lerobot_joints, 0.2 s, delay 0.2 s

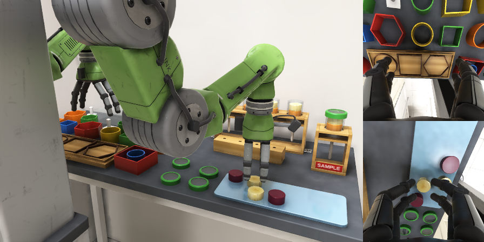R joints 14 -37 50 91 132 131 -74, 350 -264 47, 0 0 -100, -98 -21 0, 31, tips 18 -23 147, 18 23 147, -18 23 147, -18 -23 147. L joints 12 -36 71 80 116 153 -166, 394 263 138, 0 0 -100, 0 -100 0, 126, tips 18 74 147, 18 -74 147, -18 -74 147, -18 74 147. Torso joints 812. Base. Camera -295 -391 387, 85 43 -31, 44 -90 -2
{"right_j1.pos": 13.9, "right_j2.pos": -37.0, "right_j3.pos": 50.1, "right_j4.pos": 91.1, "right_j5.pos": 132.0, "right_j6.pos": 131.4, "right_j7.pos": -73.8, "right_grip.pos": 24, "right_thumb_x.pos": 18.2, "right_thumb_y.pos": -23.4, "right_thumb_z.pos": 146.6, "right_index_x.pos": 18.4, "right_index_y.pos": 23.4, "right_index_z.pos": 146.9, "right_middle_x.pos": -18.4, "right_middle_y.pos": 22.9, "right_middle_z.pos": 146.6, "right_ring_x.pos": -18.4, "right_ring_y.pos": -23.3, "right_ring_z.pos": 146.7, "left_j1.pos": 11.7, "left_j2.pos": -35.7, "left_j3.pos": 70.5, "left_j4.pos": 79.8, "left_j5.pos": 115.5, "left_j6.pos": 153.1, "left_j7.pos": -166.2, "left_grip.pos": 100, "left_thumb_x.pos": 18.4, "left_thumb_y.pos": 74.0, "left_thumb_z.pos": 146.6, "left_index_x.pos": 18.4, "left_index_y.pos": -74.1, "left_index_z.pos": 146.5, "left_middle_x.pos": -18.4, "left_middle_y.pos": -74.1, "left_middle_z.pos": 146.5, "left_ring_x.pos": -18.4, "left_ring_y.pos": 74.1, "left_ring_z.pos": 146.5, "t1.pos": 812.4, "forward.pos": 0.0, "left.pos": 0.0, "turn_left.pos": 0.0}

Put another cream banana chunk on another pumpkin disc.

{"right_j1.pos": 14.0, "right_j2.pos": -36.5, "right_j3.pos": 49.1, "right_j4.pos": 91.0, "right_j5.pos": 132.8, "right_j6.pos": 130.2, "right_j7.pos": -73.1, "right_grip.pos": 16, "right_thumb_x.pos": 18.2, "right_thumb_y.pos": -20.3, "right_thumb_z.pos": 145.6, "right_index_x.pos": 18.4, "right_index_y.pos": 17.9, "right_index_z.pos": 145.4, "right_middle_x.pos": -18.4, "right_middle_y.pos": 18.4, "right_middle_z.pos": 145.1, "right_ring_x.pos": -18.4, "right_ring_y.pos": -18.8, "right_ring_z.pos": 145.2, "left_j1.pos": 11.7, "left_j2.pos": -35.7, "left_j3.pos": 70.5, "left_j4.pos": 79.8, "left_j5.pos": 115.5, "left_j6.pos": 153.1, "left_j7.pos": -166.2, "left_grip.pos": 100, "left_thumb_x.pos": 18.4, "left_thumb_y.pos": 74.0, "left_thumb_z.pos": 146.6, "left_index_x.pos": 18.4, "left_index_y.pos": -74.1, "left_index_z.pos": 146.5, "left_middle_x.pos": -18.4, "left_middle_y.pos": -74.1, "left_middle_z.pos": 146.5, "left_ring_x.pos": -18.4, "left_ring_y.pos": 74.1, "left_ring_z.pos": 146.5, "t1.pos": 812.4, "forward.pos": 0.2, "left.pos": 0.0, "turn_left.pos": 0.0}
